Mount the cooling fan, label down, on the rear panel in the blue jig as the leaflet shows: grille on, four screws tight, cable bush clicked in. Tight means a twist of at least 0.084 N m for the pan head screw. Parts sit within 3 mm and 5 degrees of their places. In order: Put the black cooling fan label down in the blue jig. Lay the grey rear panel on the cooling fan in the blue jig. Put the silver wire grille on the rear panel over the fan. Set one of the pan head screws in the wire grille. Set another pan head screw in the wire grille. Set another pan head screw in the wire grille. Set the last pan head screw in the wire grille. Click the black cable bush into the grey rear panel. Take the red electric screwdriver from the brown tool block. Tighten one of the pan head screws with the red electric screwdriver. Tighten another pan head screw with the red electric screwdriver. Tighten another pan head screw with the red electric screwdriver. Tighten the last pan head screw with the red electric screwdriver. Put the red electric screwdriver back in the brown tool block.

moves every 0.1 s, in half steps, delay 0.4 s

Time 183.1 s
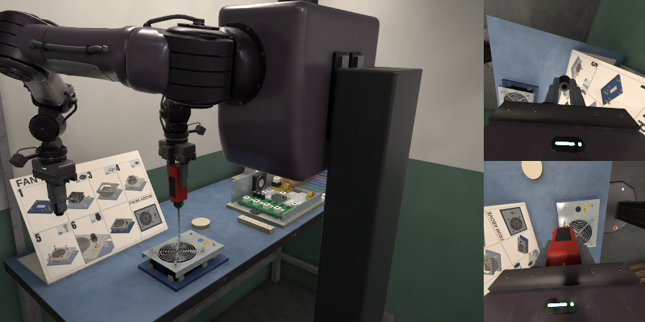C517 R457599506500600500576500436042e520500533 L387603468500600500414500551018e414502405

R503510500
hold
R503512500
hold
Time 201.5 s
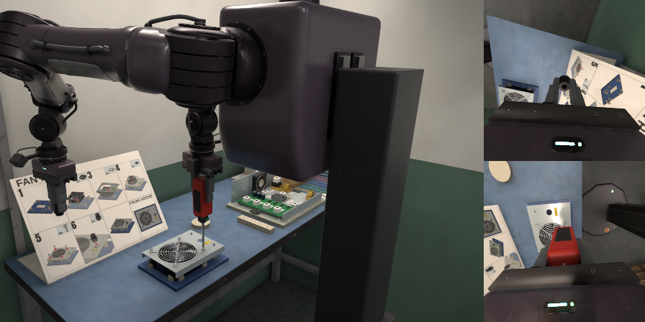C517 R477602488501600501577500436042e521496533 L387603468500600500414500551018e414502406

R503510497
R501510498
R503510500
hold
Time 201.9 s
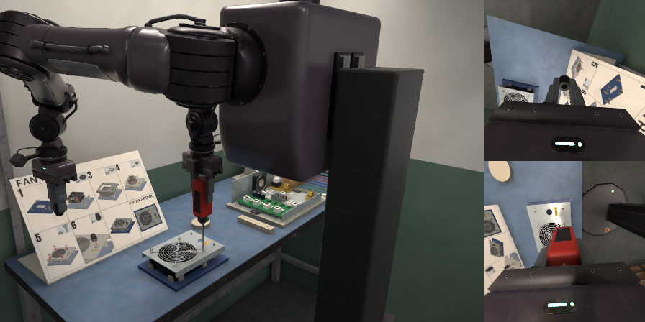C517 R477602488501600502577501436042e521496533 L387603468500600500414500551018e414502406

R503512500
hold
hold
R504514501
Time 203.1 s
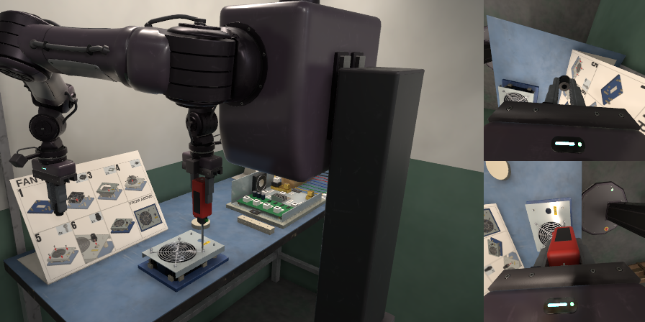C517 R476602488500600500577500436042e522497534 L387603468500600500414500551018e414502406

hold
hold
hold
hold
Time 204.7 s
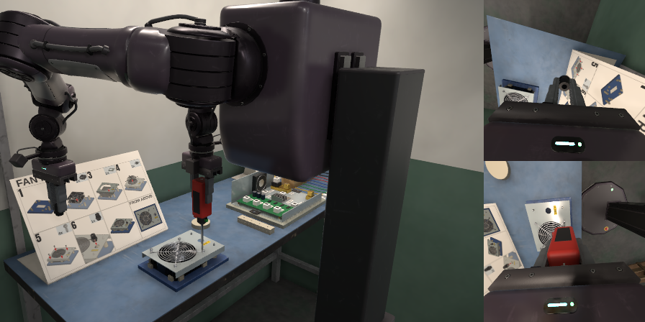C517 R476602488500600500577500436042e522497534 L387603468500600500414500551018e414502406

hold
hold
hold
hold
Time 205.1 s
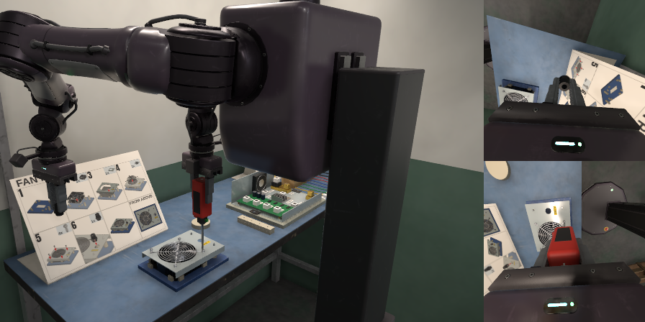C517 R476602488500600500577500436042e521497534 L387603468500600500414500551018e414502406

hold
hold
hold
hold
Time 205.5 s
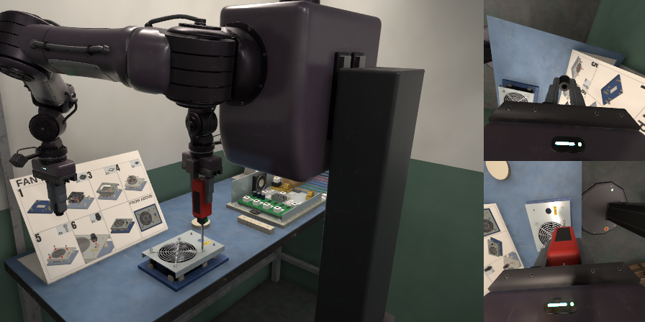C517 R476602488500600500577500436042e521497533 L387603468500600500414500551018e414502406

hold
hold
hold
hold
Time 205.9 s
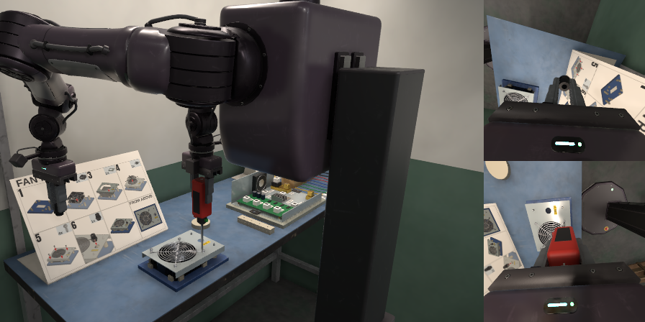C517 R476602488500600500577500436042e522497534 L387603468500600500414500551018e414502406

hold
R506512502
R506504499500498500500
R504500498500490500500
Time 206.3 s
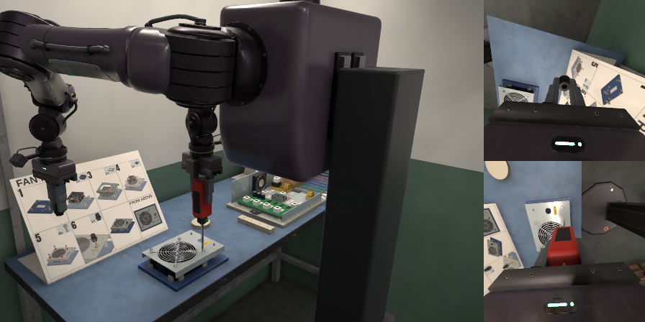C517 R476602488500600500577500436042e521497534 L387603468500600500414500551018e414502406

R503496500500484500500
R504490498500488500500
R504484498
hold
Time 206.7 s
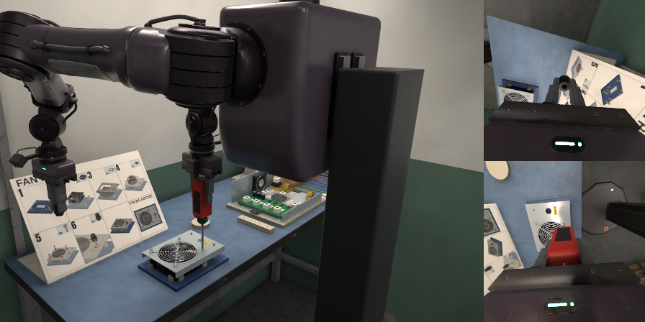C517 R476602488500600500577500436042e522497534 L387603468500600500414500551018e414503406

R503494500
hold
hold
hold
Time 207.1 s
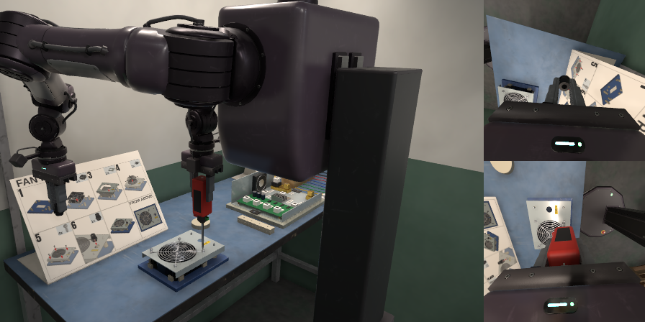C517 R476601488500600500582500443042e522495534 L386603468500600500414500551018e414502405

hold
R503498497
hold
R501498498
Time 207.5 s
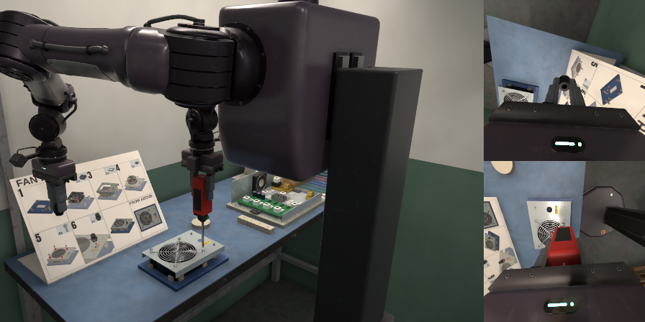C517 R476600488500600500582500443042e522495534 L387603468500600500414500551018e414502405

hold
hold
R503490500499510502500
R506482499499518502500
R506486499502512501500
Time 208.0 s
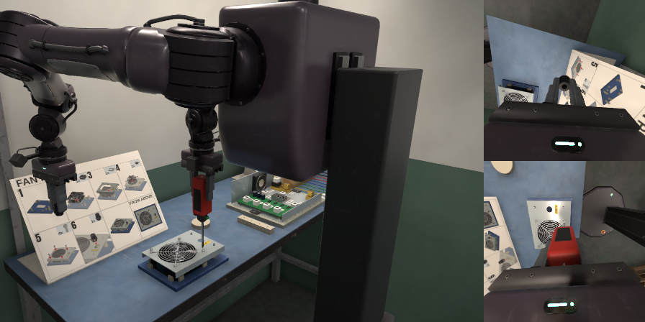C517 R476601488500600500582500443042e522495534 L387603468500600500414500551018e414502405

hold
hold
hold
R503504500
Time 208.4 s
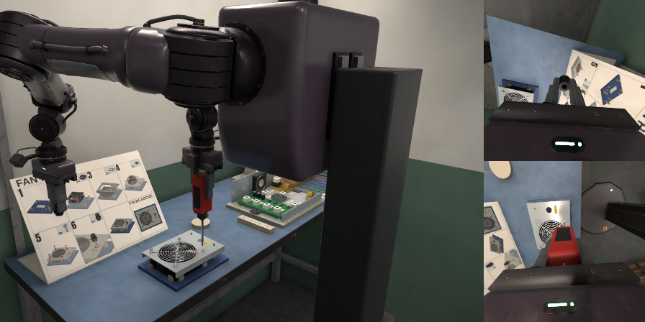C517 R477599488500600499577500436042e523495534 L387603468500600500414500551018e414502405

R506512499498500499500
R506514499e496506499
R506512499e494504498
R503508500e494504495
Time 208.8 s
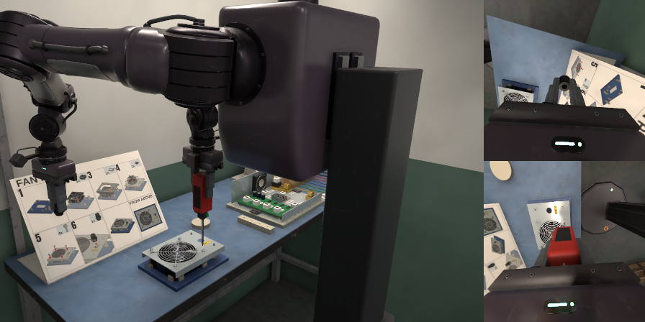C517 R477599488499600500577501436042e523495534 L386603468500600500414500551018e414502405

R501506498
R501502498
hold
hold
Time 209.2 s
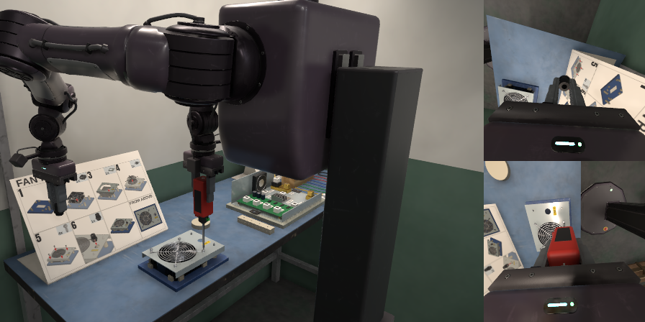C517 R477602488500600499577499436042e522496534 L387603468500600500414500551018e414502406

hold
R503504500
hold
hold
hold
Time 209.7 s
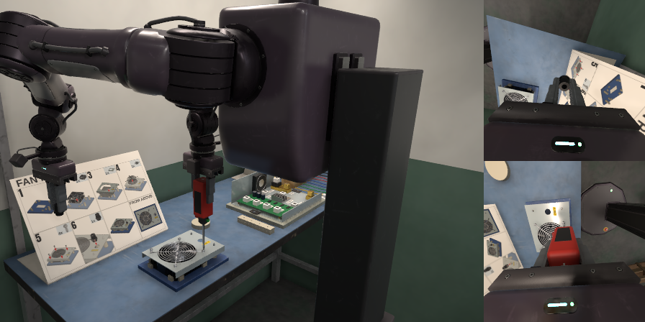C517 R477602488500600500577500436042e522496534 L387603468500600500414500551018e414503405

R504502495
hold
hold
hold
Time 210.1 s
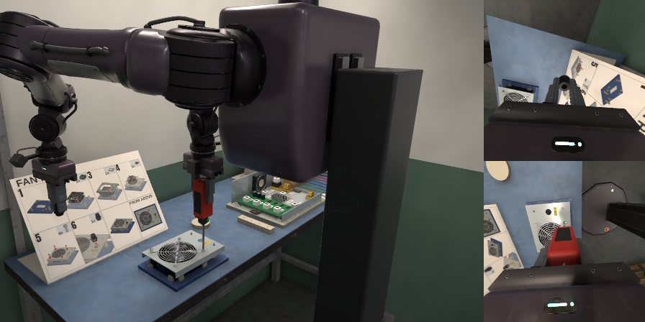C517 R477603488500600500577500436042e522496534 L387603468500600500414500551018e414503405

hold
R503502497
hold
R503504497
hold
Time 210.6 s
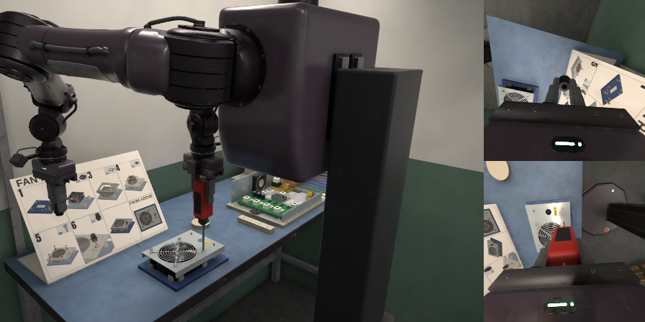C517 R477603488500600501577501436042e522496534 L387603468500600500414500551018e414503405

R504506498
R504508498497502500500
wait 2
R503510497
R503512497
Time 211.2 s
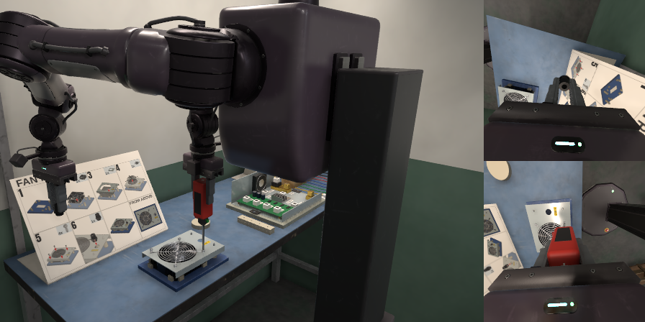C517 R477603488500600501578501437042e521496533 L387603468500600500414500551018e414503405

hold
hold
hold
hold
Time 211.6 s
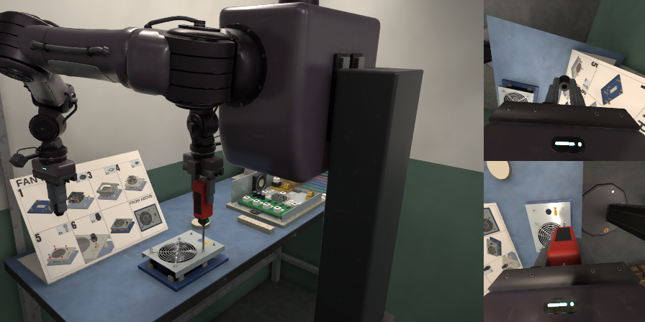C517 R477603488500600501578501437042e521496533 L387603468500600500414500551018e414503405

hold
hold
R504512498
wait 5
R504506498
R501500498497502500500
R501498498497494500500
R503494497497486500500
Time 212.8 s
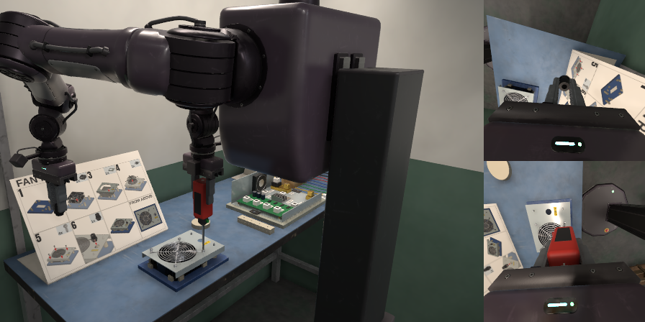C517 R477603488500600501578501437042e521497533 L387603468500600500414500551018e414503406

R503488497497488500500
R503484497
hold
R503494500
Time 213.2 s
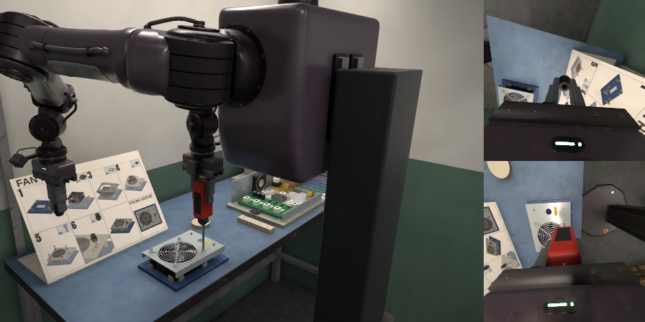C517 R477603488500600501580500440042e521496533 L386603468500600500414500551018e414503405

hold
hold
R493474499
R481456498
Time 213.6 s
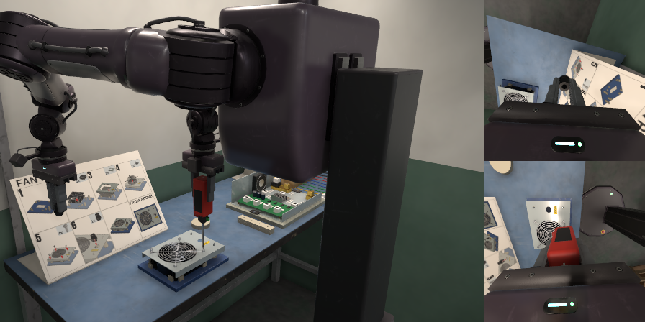C517 R477601488500600499582500443042e522495534 L387603468500600500414500551018e414502405

R450460495502504501500
R418476493500506500500
R402486490500506500500e434496451
R398492489502508501500
R399496491502508501500
